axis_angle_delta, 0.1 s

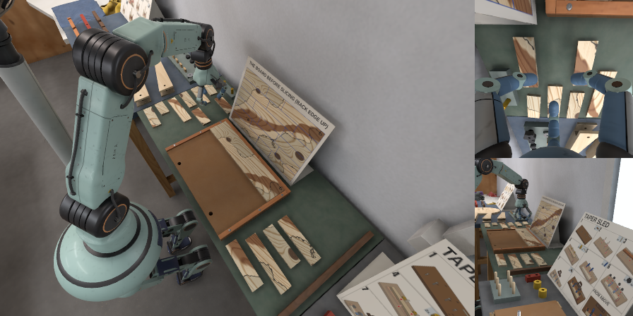R 411 327 61, 2 -1 -100, -93 35 -2, 57, tips 0 -37 138, 32 19 138, -32 18 138. Base. Camera 208 -352 693, 23 49 -84, 90 -44 0

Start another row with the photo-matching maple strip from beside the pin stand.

position: 1.5 5.4 -0.1; rotation: 0.01 -0.07 1.00 16.7; gripper: 5.7; thumb: 0.0 0.0 0.0; index: 0.0 0.0 0.0; middle: 0.0 0.1 0.1
base: 0.0 0.0 0.0
